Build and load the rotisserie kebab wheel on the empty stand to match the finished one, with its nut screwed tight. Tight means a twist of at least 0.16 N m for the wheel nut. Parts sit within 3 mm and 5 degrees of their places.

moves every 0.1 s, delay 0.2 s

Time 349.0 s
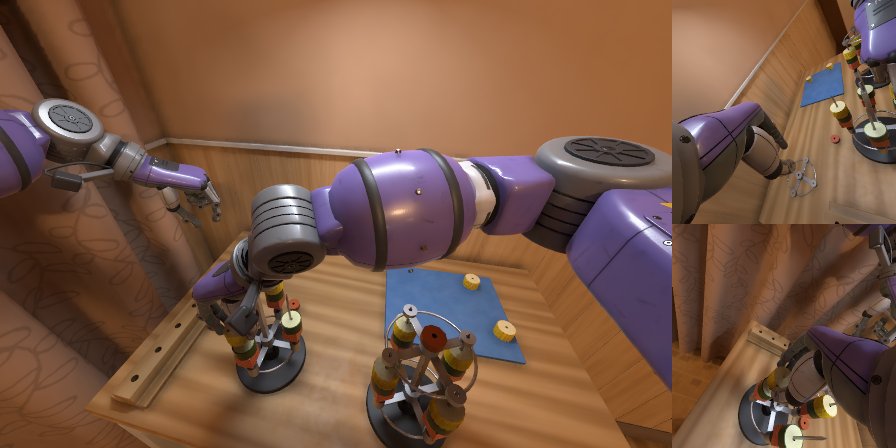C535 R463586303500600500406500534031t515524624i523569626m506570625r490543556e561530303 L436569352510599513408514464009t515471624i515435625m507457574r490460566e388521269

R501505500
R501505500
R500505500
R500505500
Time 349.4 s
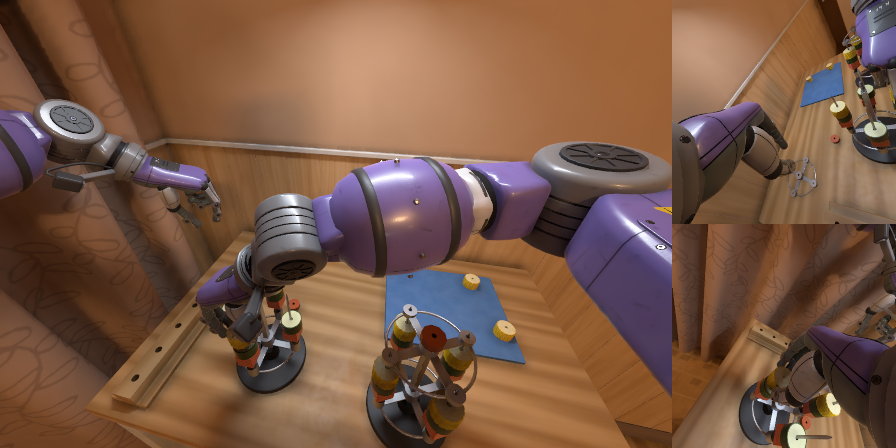C535 R463589303500600500406500534031t515524624i523569626m506570625r490543556e561532303 L436569352510599513408514464009t515471624i515435625m507457574r490460566e388522270

R500504499
hold
hold
Rt502509498i499496499
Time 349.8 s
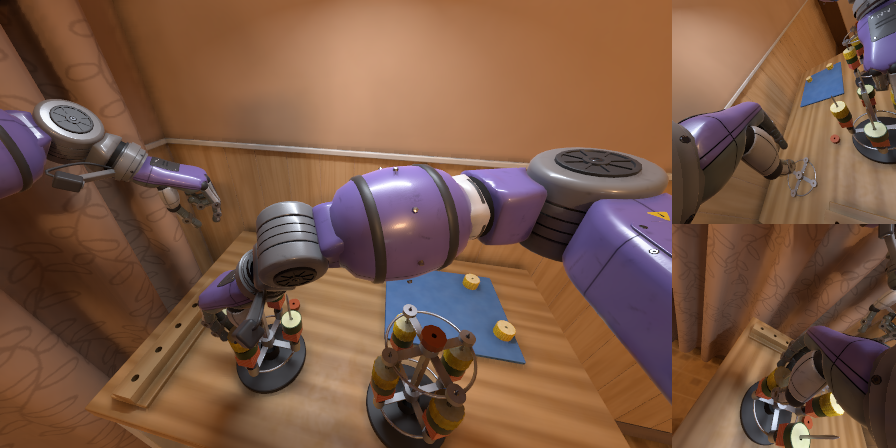C535 R463590303500600500406500534031t515524624i523569626m506570625r490543556e561533303 L436569352510599513408514464009t515471624i515435625m507457574r490460566e388522270

hold
Rt501505499i500498499m500498499
Rt499500500i501500500m500500501
Rt499499500i500501500m500501500
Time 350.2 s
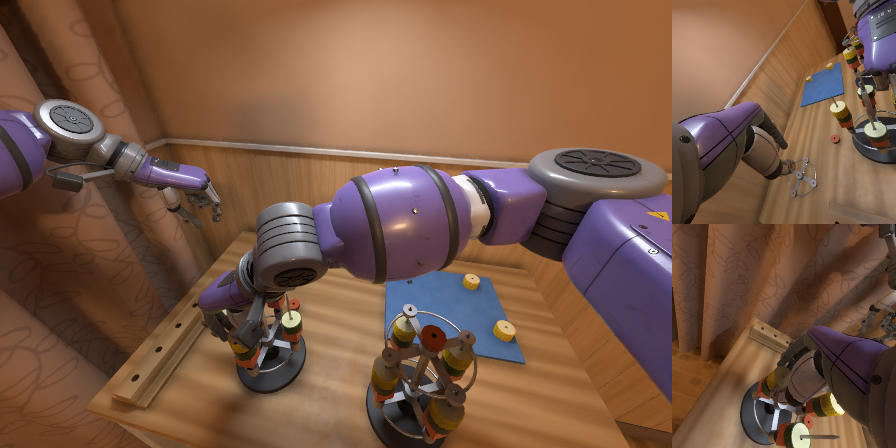C535 R463590303500600500406500534031t516524624i523569625m506570625r490543556e561533303 L435569352510599513408514464009t515471624i515435625m507457574r490460566e388522270

Rt499498500i500502500m500502500
Rt499498500i499502500m500502499
Rt500497500i500503500m500503500
Rt500493500i500508500m500507500r500499504
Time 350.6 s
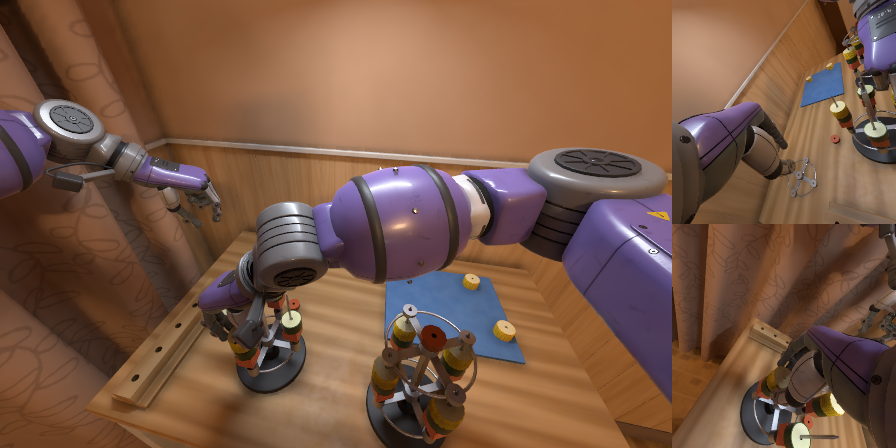C535 R463590303500600500406500534036t515521624i524572625m506573625r490543556e561533303 L436569352510599513408514464009t515471624i515435625m507457574r490460566e388522270

Ri500507500m500505500r500497506
Rt500496500i500504500m500503500r500498508
hold
Rr500500504
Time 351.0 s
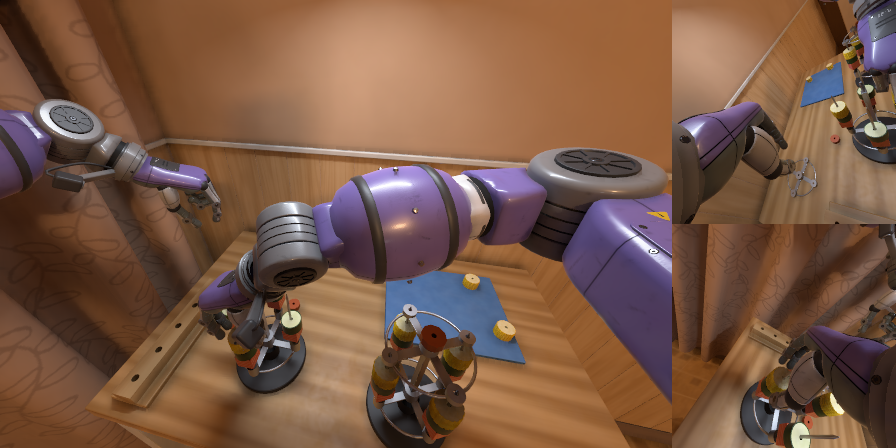C535 R463590303500600500406500534048t515515624i523579625m506579625r490540562e561533303 L436569352510599513408514464009t515471624i515435625m507457574r490460566e388522270

hold
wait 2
R500496501m500501500
R499490501
R499483501
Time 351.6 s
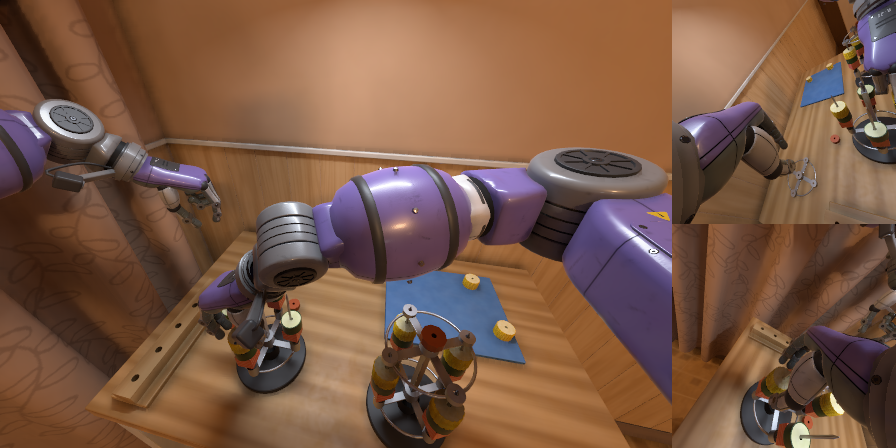C535 R463590303500600500406500534049t515515624i523579625m506579625r490540566e561532303 L436569352510599513408514464009t515471624i515435625m507457574r490460566e388522270

R499478500
R500473500
R501469501500501500500
R506469505500502500500
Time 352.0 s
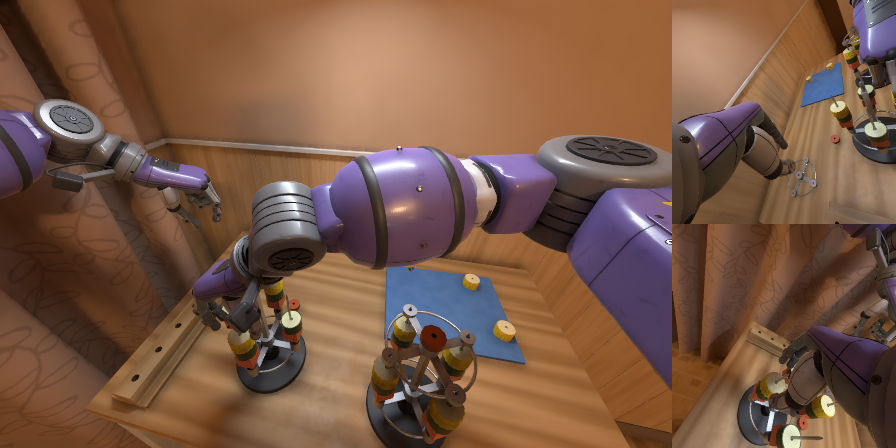C535 R463584304500600500406500534049t515514624i523579625m506579625r490540566e561529303 L436569352510599513408514464009t515471624i515435625m507457574r490460566e388522270

R514472511500502499500e514482495
R524484518500504500500e523490493
R532495524500506500500
R536501526500506500500
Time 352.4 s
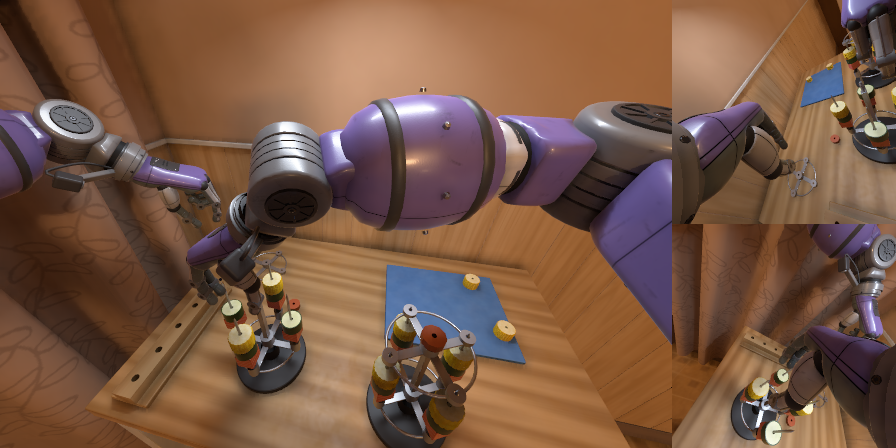C535 R466571306500600500407500537049t515515624i523579625m506579625r490540566e564522301 L436570352510599513408514464009t515471624i515435625m507457574r490460566e388522270

R537503526499506500500
R536502526500506499500
R535502526500506499500
R536504526500506500500e525504488
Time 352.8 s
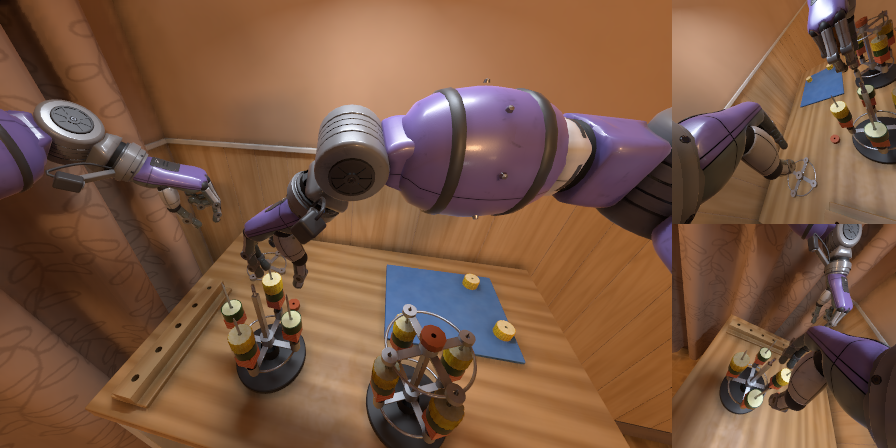C535 R483570318500600500411500546049t515515624i523579625m506579625r490540566e581524296 L435570352510599513408514464009t515471624i515435625m507457574r490460566e388522270

R536504526500506500500
R536502527500506500500
R535502526500506500500
R537504524500506499500
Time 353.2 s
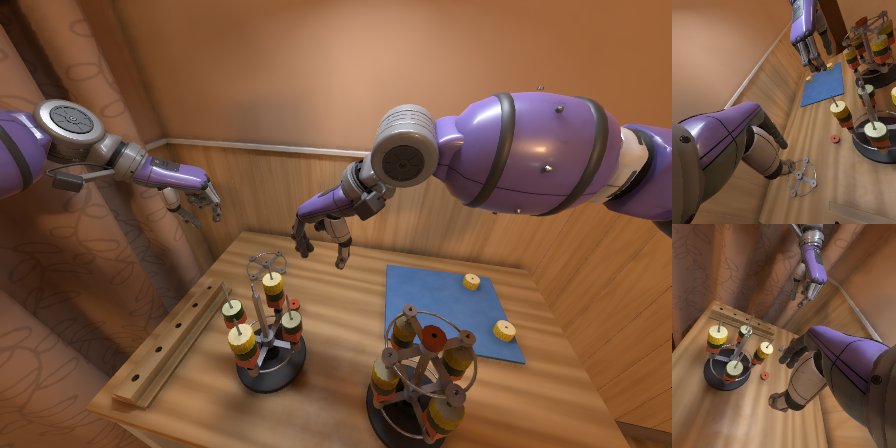C535 R499571330500600499416500554049t515514624i523579625m506579625r490540566e591526291 L436569352510599513408514464009t515471624i515435625m507457574r490460566e388522270

R539506521500506499500
R540509519500506500500e519505486
R539511516501505500500e518505485
R539513514501505500500e517507485
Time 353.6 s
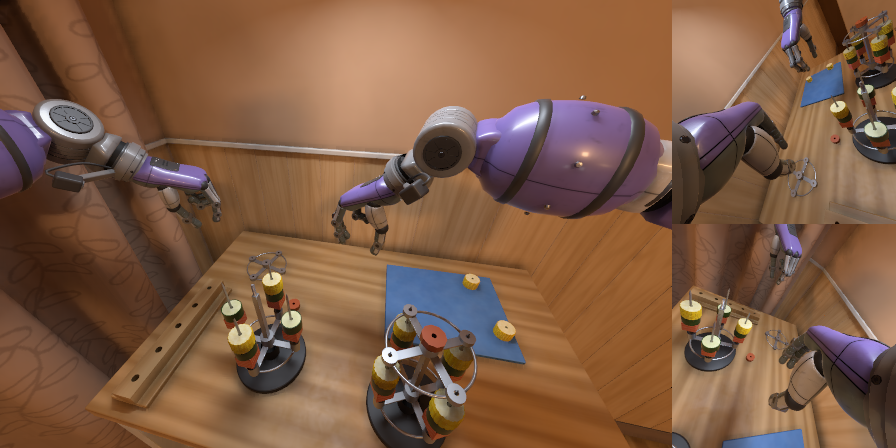C535 R516573340500600499421500561049t515515624i523579625m506579625r490540566e599529285 L436569352510599513408514464009t515471624i515435625m507457574r490460566e388522270

R541514512500506500500
R540516511499506499500
R539514512500505499500
R541515513500505500500
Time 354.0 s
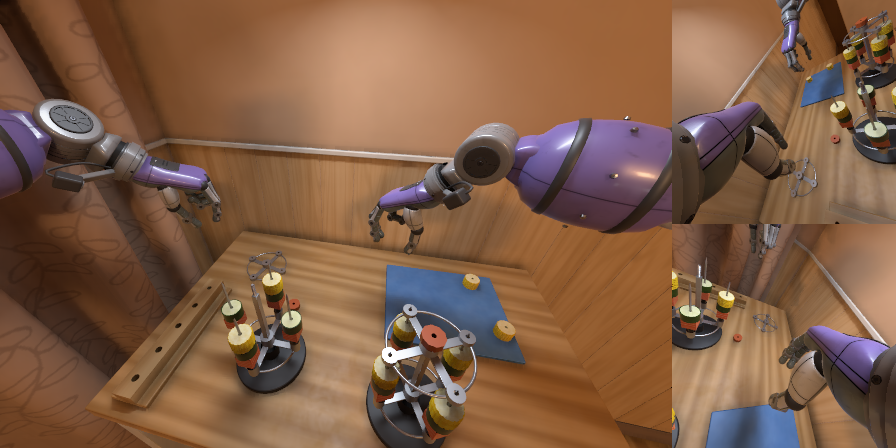C535 R534579346500600499426500568049t515514624i523579625m506579625r490540566e607533279 L436570352510599513408514464009t515471624i515435625m507457574r490460566e388522270

R542515512501505500500
R542515512501505500500
R541514511500505500500e507503490
R542514512500506499500
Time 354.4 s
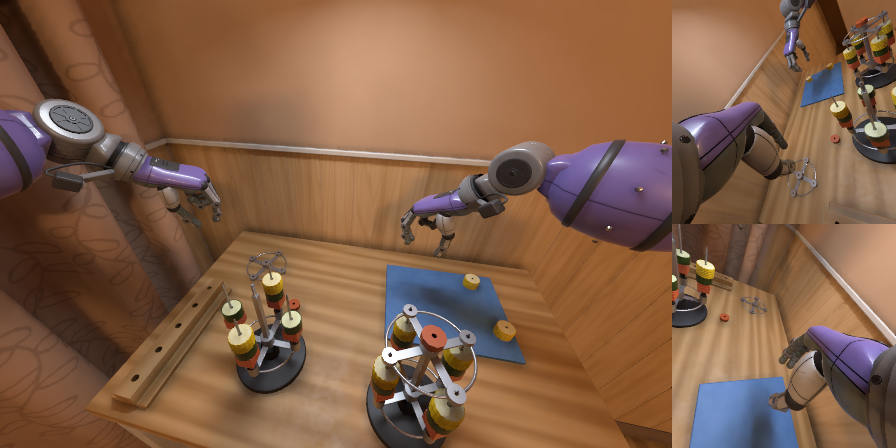C535 R549585350500600500431500572049t515515624i523579625m506579625r490540566e610536274 L436569352510599513408514464009t515471624i515435625m507457574r490460566e388522270

R539512512500505499500
R540515512500505500500
R540514513500506500500
R540514513500506500500
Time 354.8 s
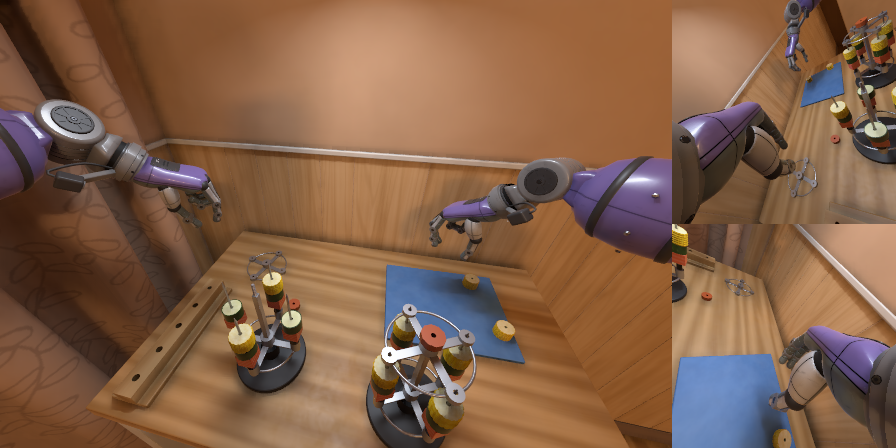C535 R569592356500600500437501578049t515514624i523579625m506579625r490540566e613539270 L435570352510599513408514464009t515471624i515435625m507457574r490460566e389522270

R538515512500505500500
R533520510501504499500
R526526508501503499500
R515529505500502500500e496509505
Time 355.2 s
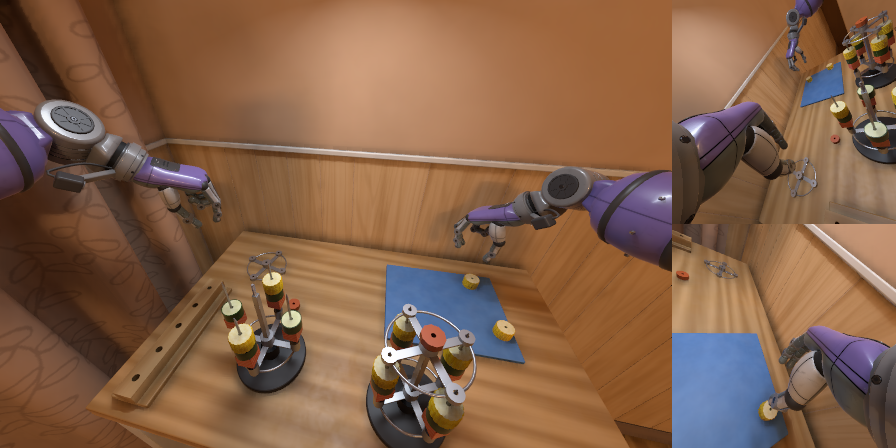C535 R586599361500600499444500583049t515514624i523579625m506579625r490540566e612543271 L435570352510599513408514464009t515471624i515435625m507457574r490460566e388522270

R506529503
R501524502
R500520500
R500516499
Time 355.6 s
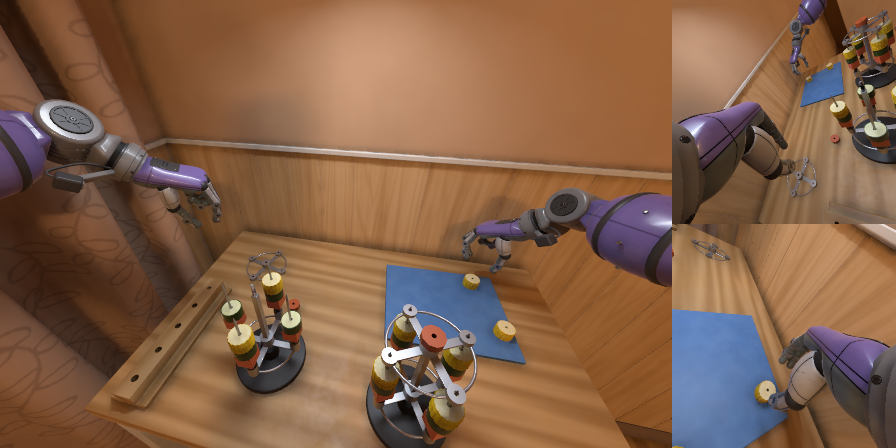C535 R592611363500600499446500584049t515514624i523579625m506579625r490540566e610547273 L435569352510599513408514464009t515471624i515435625m507457574r490460566e388522269

R501512500
hold
R500502500
hold
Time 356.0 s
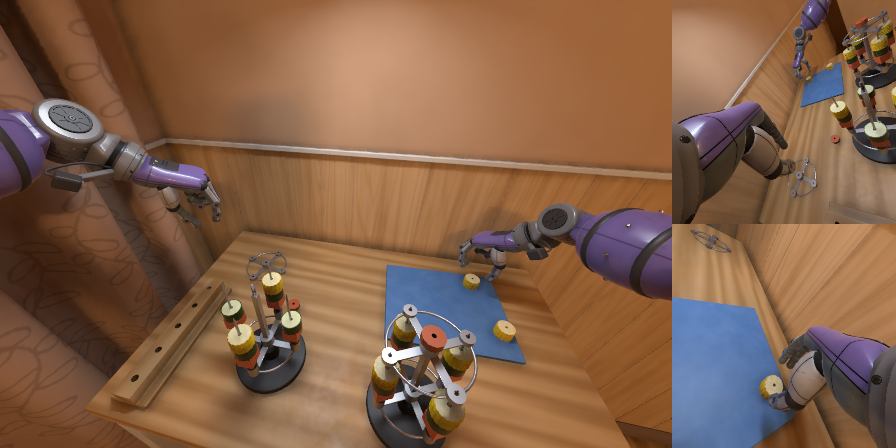C535 R592617363500600500446500584049t515514624i523579625m506579625r490540566e609550273 L435569352510599513408514464009t515471624i515435625m507457574r490460566e388522269

hold
R500510499
R501518500
R501519500
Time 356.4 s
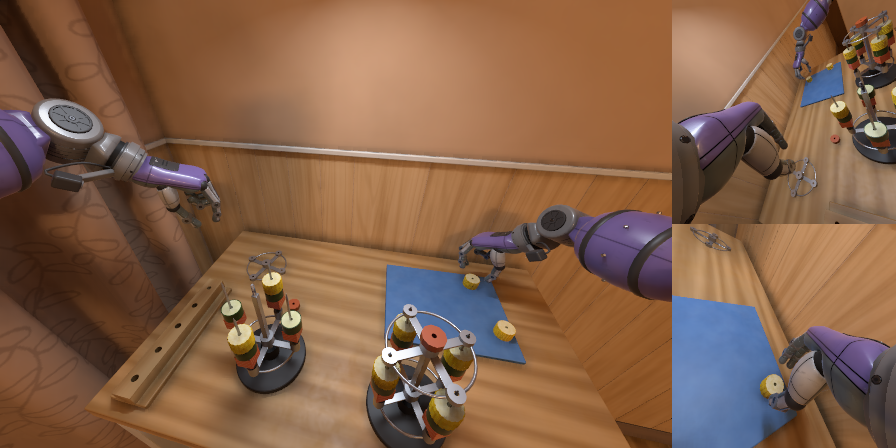C535 R592619363500600500446500584049t515514624i523579625m506579625r490540566e609551274 L435569352510599513408514464009t515471624i515435625m507457574r490460566e388522269

R501516500
R501509500
R501503500
hold
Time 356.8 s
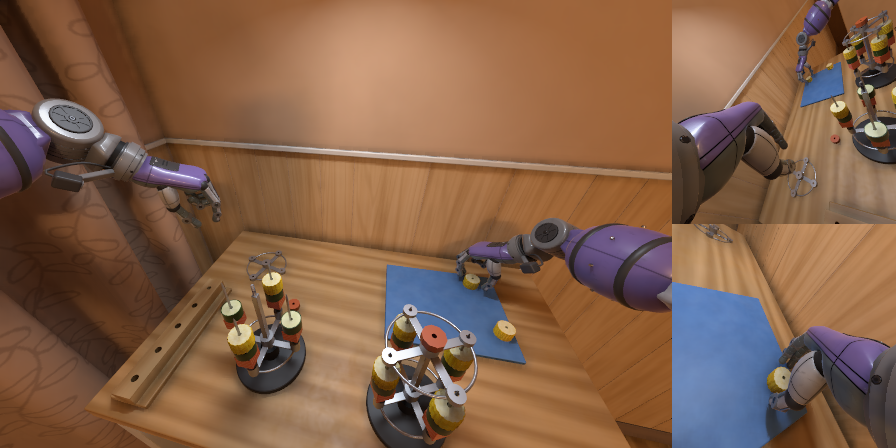C535 R593625363500600500446500584049t515514624i523579625m506579625r490540566e607554274 L436569352510599513408514464009t515471624i515435625m507457574r490460566e388522269

hold
Rt500506500i500494500m500495500
Rt500511500i500489500m500489500
Rt500503500i500499500m500499500
Rt501508499i500497500m500497500r500500498
Rt500499500i500496500m500496500r500500501
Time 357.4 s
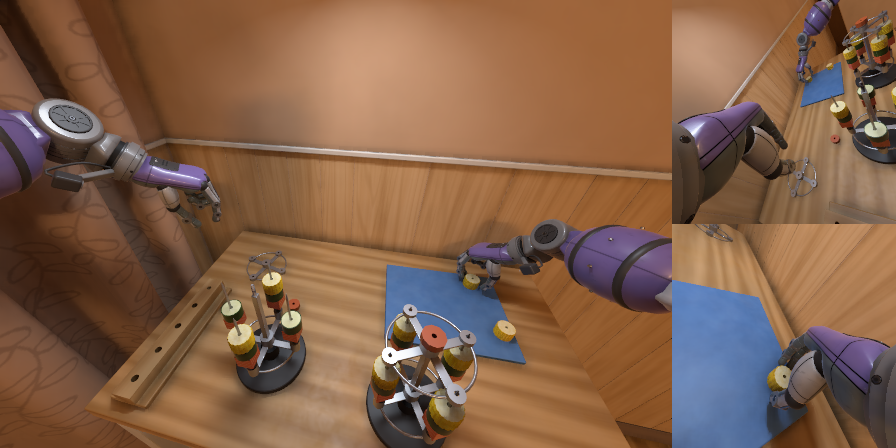C535 R593625363500600500446500584035t515522624i524571626m506572625r490540566e607554274 L436569352510599513408514464009t515471624i515435625m507457574r490460566e388522269

Rm500495500r500500501
Rt500501500i500499500m500501500
Rt501508498i500500499m500500499r500500499
Rt501513498i500499499m500497499r500500497
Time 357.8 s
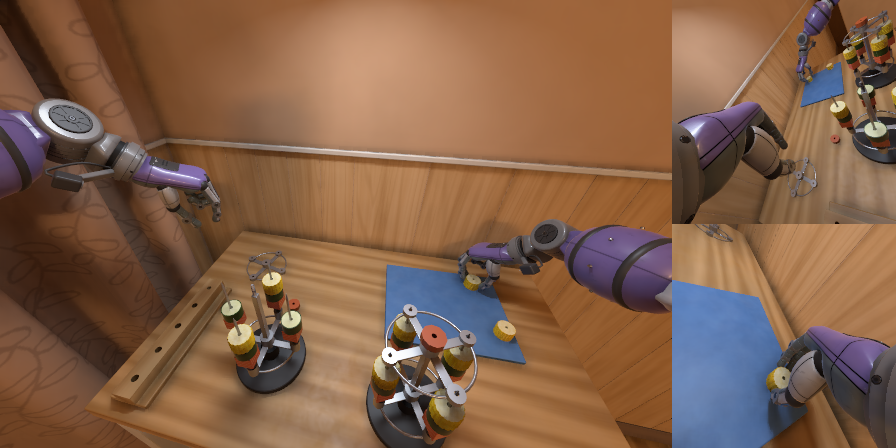C535 R593625363500600500446500584034t515521625i524569626m506570625r490540566e607554274 L435569352510599513408514464009t515471624i515435625m507457574r490460566e388522269

Rt501510498i499497499
Ri499495499r500500497
Ri499494499m500495499r500500497
hold
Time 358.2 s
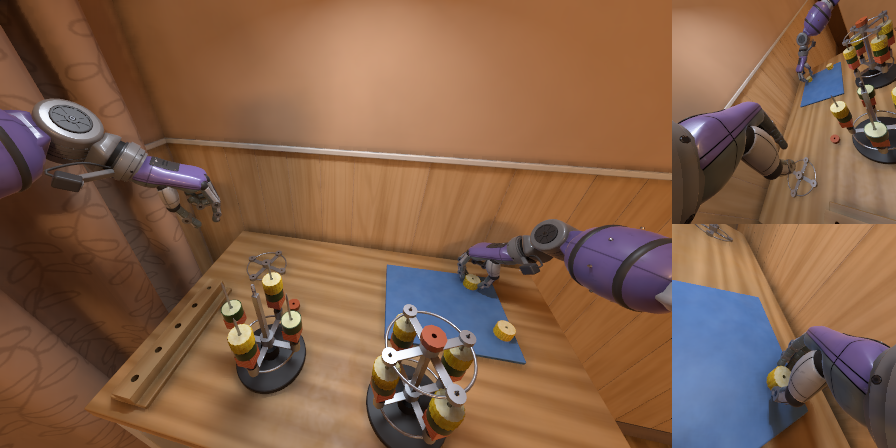C535 R593625363500600500446500584031t515525624i524571625m506572625r490540563e607554274 L436569352510599513408514464009t515471624i515435625m507457574r490460566e388522269

Rr500500497
hold
R500498500t500509498r500501497
R500493500
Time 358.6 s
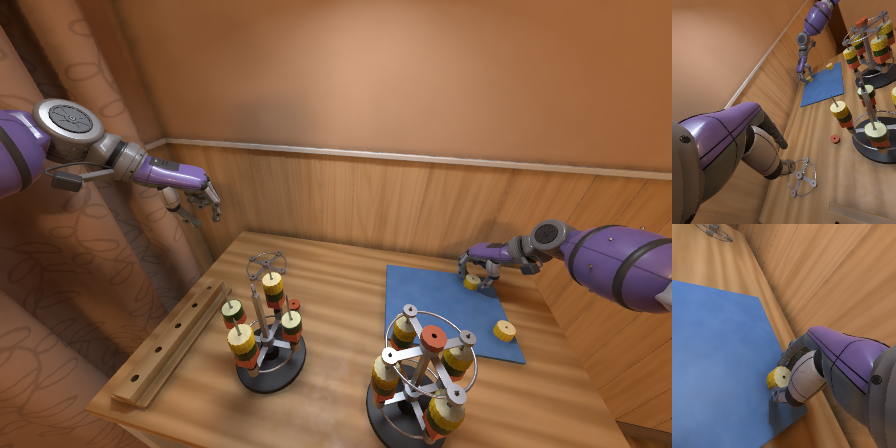C535 R593625363500600500446500584031t515524624i523570625m507571625r490540559e607554274 L436569352510599513408514464009t515471624i515435625m507457574r490460566e388522269

R500487501
R500482501r500501498
R500477500
R500471499e507483495
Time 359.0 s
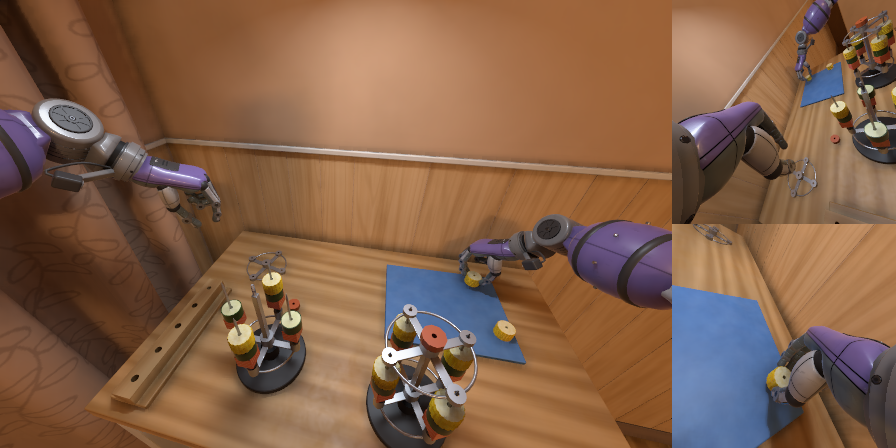C535 R593621363500600500446500584031t515525624i523570625m507572625r490541557e608553274 L436569352510599513408514464009t515471624i515435625m507457574r490460566e388522269

R494468497
R486467494500501500500
R476469492
R468474490
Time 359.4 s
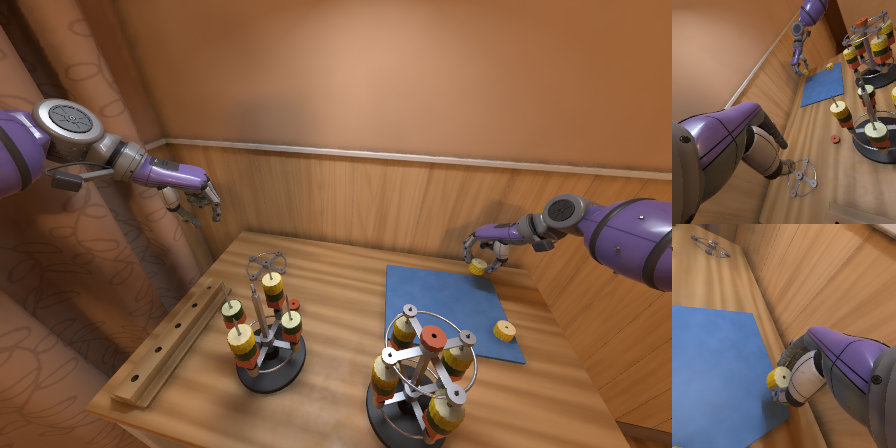C535 R590607362500600500446500584031t515525624i523570625m507572625r490542556e612545271 L435569352510599513408514464009t515471624i515435625m507457574r490460566e388522269

R464480490
R462481490500501500500
R462482489e500488501
R462483488
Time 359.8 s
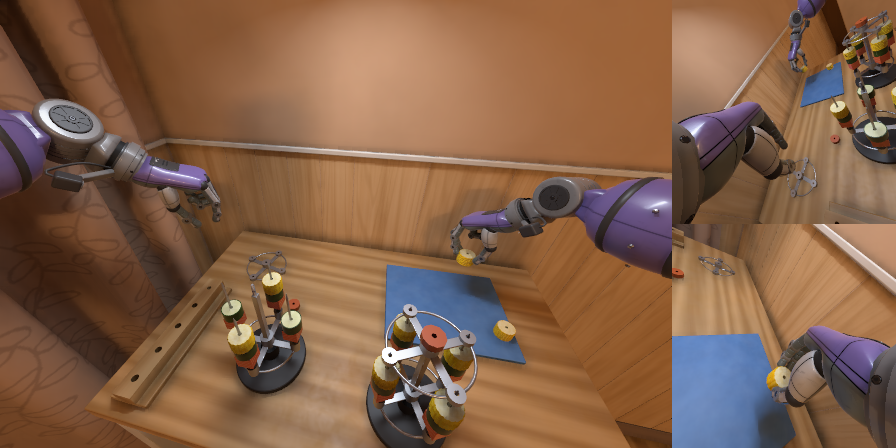C535 R575597358501600500447500585031t515525624i523570625m507572625r490542556e614540269 L436569352510599513408514464009t515471624i515435625m507457574r490460566e388522270

R461483488
R461483489499501501500
R462482490
R462482490
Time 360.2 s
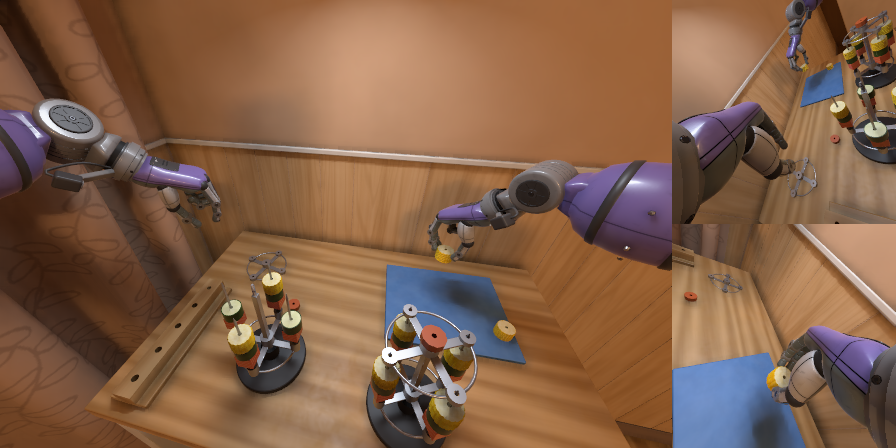C535 R558589353500600500448500585031t515525624i523570625m507572625r490542556e613536271 L436569352510599513408514464009t515471624i515435625m507457574r490460566e388522270

R461482490e490489512
R461482489e488487514
R462482489500501500500
R460482488
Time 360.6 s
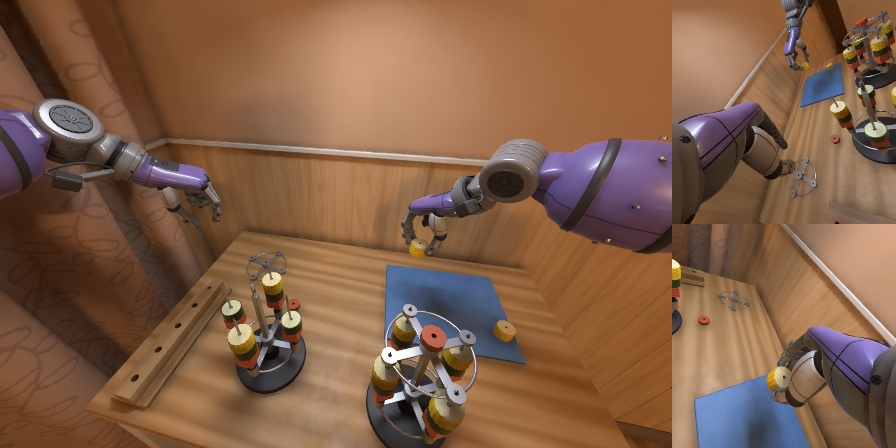C535 R543582349500600500448500586031t515525624i523570625m507572625r490542556e610533275 L435569352510599513408514464009t515471624i515435625m507457574r490460566e388522270

R461482488
R463484487
R464484485500501500500
R462485483e479486515
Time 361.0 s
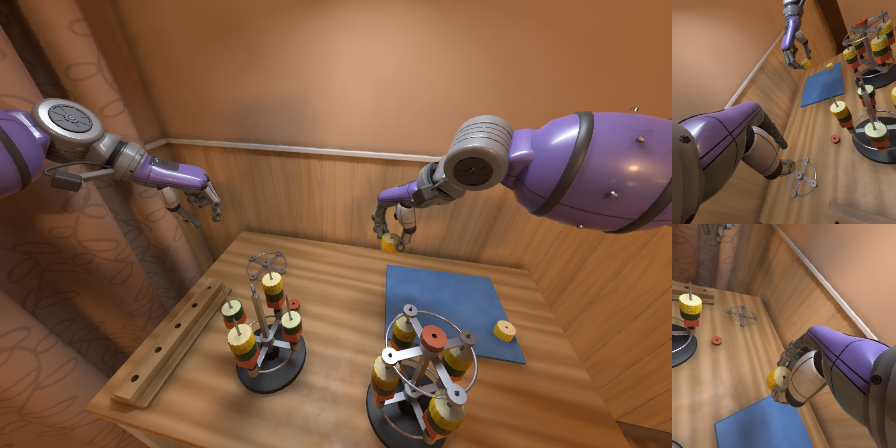C535 R524574343500600500449500586031t515525624i523570625m507572625r490542556e601528283 L435569352510599513408514464009t515471624i515435625m507457574r490460566e388522269

R462490482500501500500e478486515
R464493480
R465497477500501500500
R466498477500501500500
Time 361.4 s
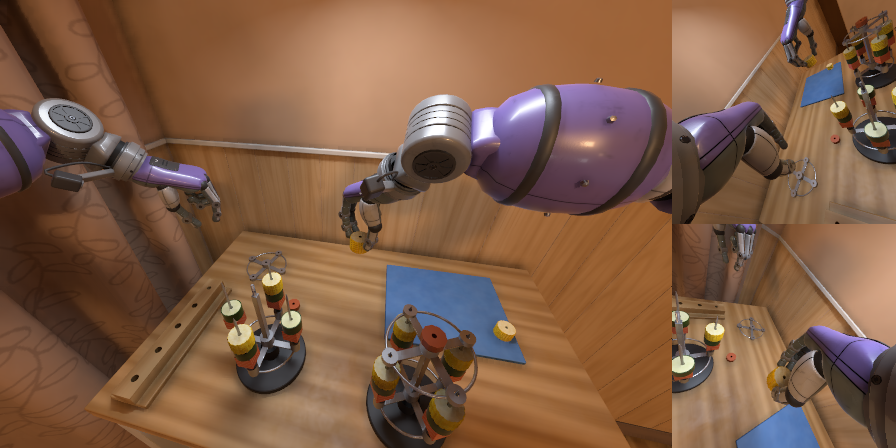C535 R508569334500600500451500587031t515525624i523570625m507572625r490542556e592523290 L435570352510599513408514464009t515471624i515435625m507457574r490460566e388522270

R467501476499501500500
R468501476500501500500
R471501478e474492509
R474503479500501500500
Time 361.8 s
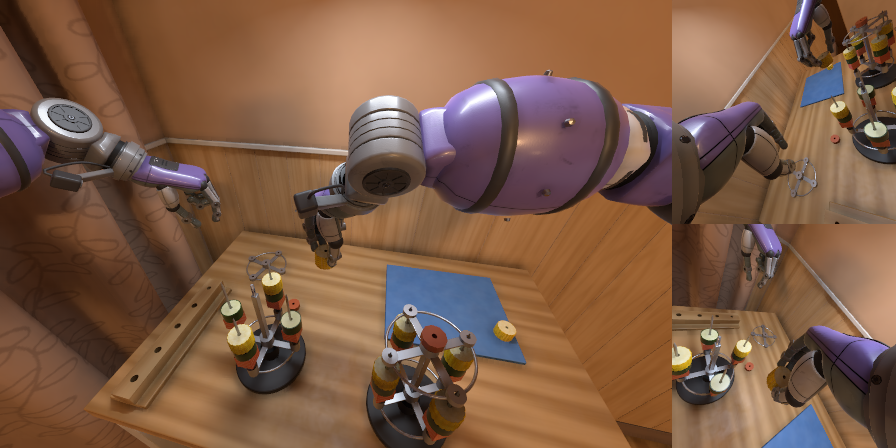C535 R493569324501600500453500588031t515525624i523570625m507572625r490542556e580520296 L435569352510599513408514464009t515471624i515435625m507457574r490460566e388522269

R479504482
R484506485
R488505490t502509498i500496499m499495498r500501500
R490504492
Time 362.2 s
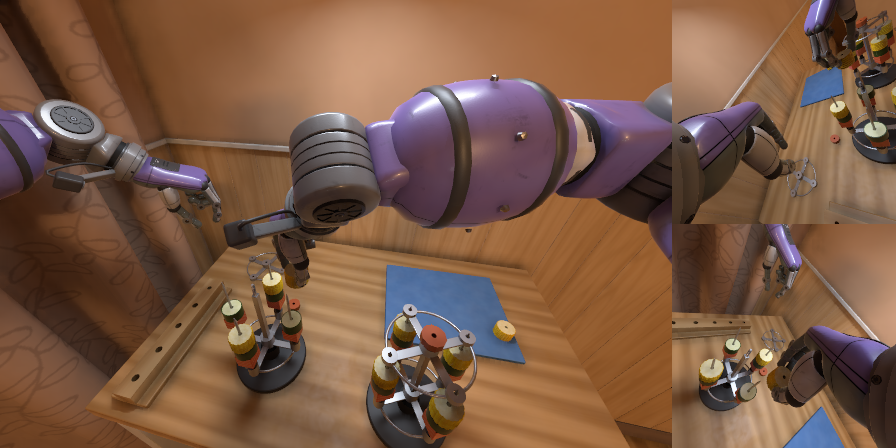C535 R483571316501600500454500589031t515525624i523570625m507572625r490542556e571519299 L436570352510599513408514464009t515471624i515435625m507457574r490460566e389522270

R494502495
R497501498
hold
hold
